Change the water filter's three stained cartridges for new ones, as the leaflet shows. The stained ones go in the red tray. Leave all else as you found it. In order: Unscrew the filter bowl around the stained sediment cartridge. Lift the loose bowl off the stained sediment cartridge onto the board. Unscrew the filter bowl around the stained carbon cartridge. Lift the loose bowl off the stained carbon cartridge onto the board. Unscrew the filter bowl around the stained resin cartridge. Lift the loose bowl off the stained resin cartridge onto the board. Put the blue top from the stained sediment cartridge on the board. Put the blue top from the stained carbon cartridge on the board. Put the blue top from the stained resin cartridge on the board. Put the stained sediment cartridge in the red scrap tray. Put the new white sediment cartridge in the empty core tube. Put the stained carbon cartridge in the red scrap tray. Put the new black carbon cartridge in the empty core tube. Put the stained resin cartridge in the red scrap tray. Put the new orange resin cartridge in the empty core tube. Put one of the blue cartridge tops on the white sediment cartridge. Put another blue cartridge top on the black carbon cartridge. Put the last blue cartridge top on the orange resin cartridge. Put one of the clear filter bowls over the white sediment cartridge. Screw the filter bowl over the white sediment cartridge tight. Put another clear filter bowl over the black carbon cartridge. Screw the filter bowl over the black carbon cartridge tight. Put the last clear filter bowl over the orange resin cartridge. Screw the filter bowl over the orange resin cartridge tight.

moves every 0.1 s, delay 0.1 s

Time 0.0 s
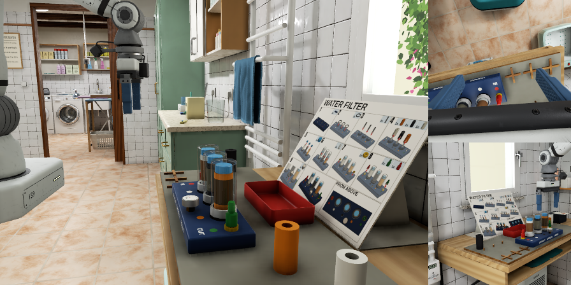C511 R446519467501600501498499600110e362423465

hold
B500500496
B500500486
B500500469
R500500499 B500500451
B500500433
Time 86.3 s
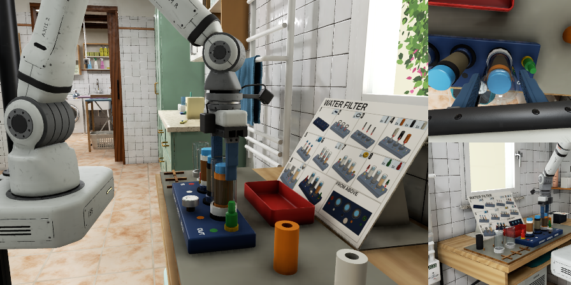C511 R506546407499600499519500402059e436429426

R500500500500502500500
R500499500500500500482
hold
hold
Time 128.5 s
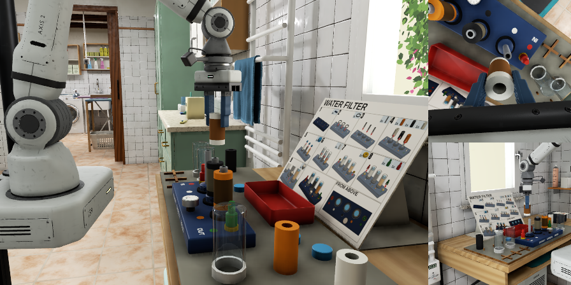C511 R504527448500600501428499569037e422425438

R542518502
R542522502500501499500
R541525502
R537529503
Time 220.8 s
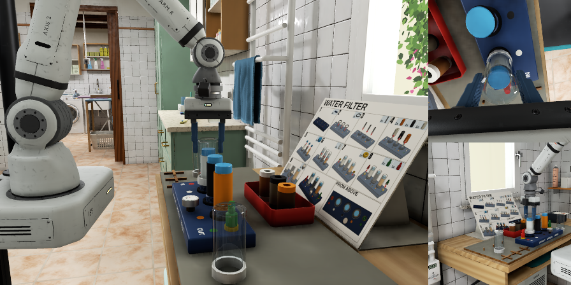C511 R496543447499600501400499502051e426426438

R500501500
R501502500
R501503500
R501503500
R500503500
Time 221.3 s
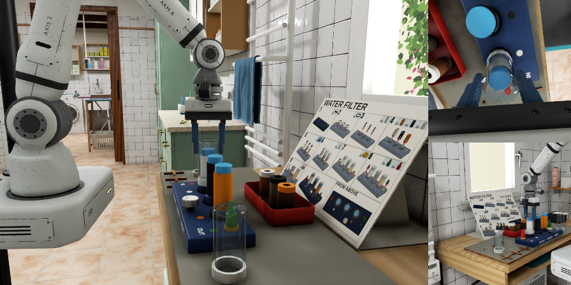C511 R496544447499600501400499502051e428426439

R500503500
hold
hold
hold
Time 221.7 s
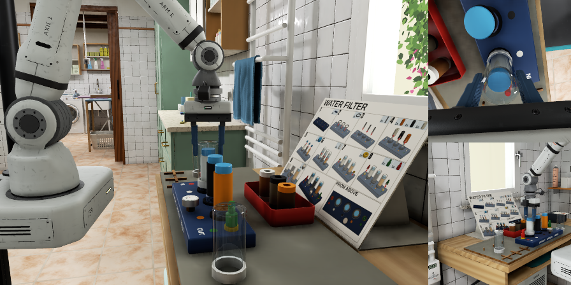C511 R496544447499600501400499502051e428426439

R500501501500523500500
R500501501500546500500
R500501501500556500500
R500501501500557500500
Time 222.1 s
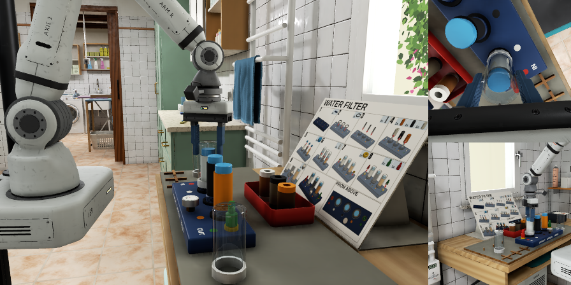C511 R496544447500600501410499543051e428426439

R500501501500557500500
R500501502500557500500
R500501502500557500500
R500501502500557500500
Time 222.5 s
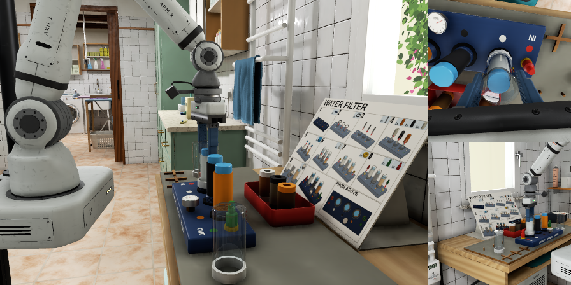C511 R496544449501600501481499598051e427426439

R500501502500556500500
R501501502500556500500
R501501502500557500500
R501501502500557500500
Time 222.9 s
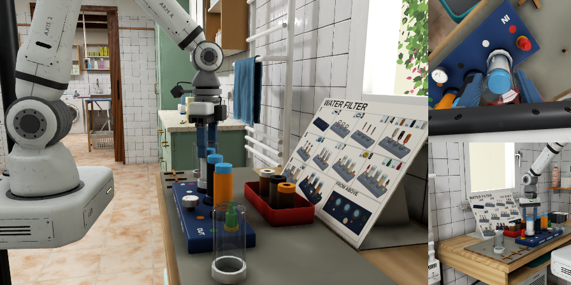C511 R497545450501600500559499581051e428426439

R501501501500557500500
R501501501500557500500
R501501501500557500500
R501501500500557500500
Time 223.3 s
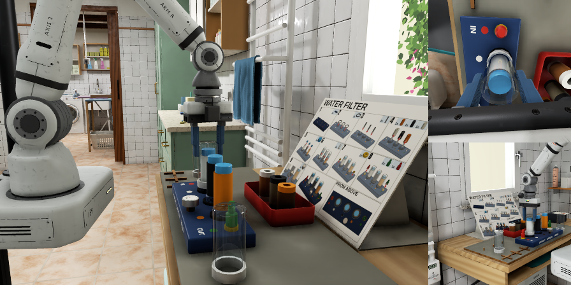C511 R498545449501600499598499521051e428426439

R501501500500557500500
R501501500500557500500
R501501499500556500500
R501501499500552500514
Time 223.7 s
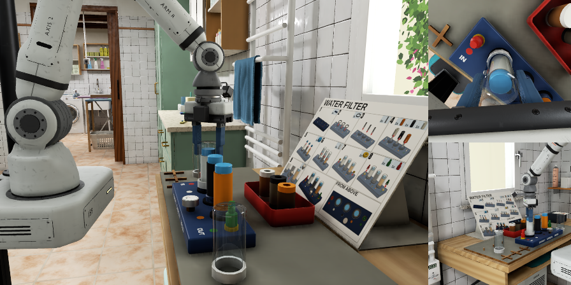C511 R498545448500600499574499433051e428426439

R501501499500533500509
R500501500500513500500
hold
hold
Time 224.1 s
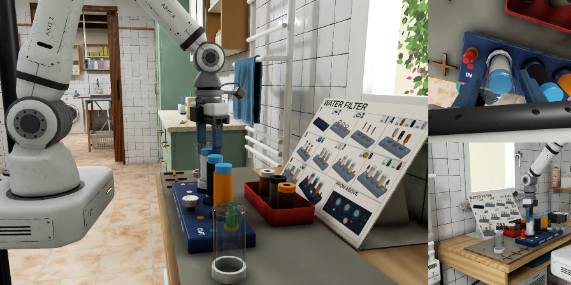C511 R499545448499600499551499414060e428426439

hold
hold
hold
R500500500500477500500
R500500500500453500500
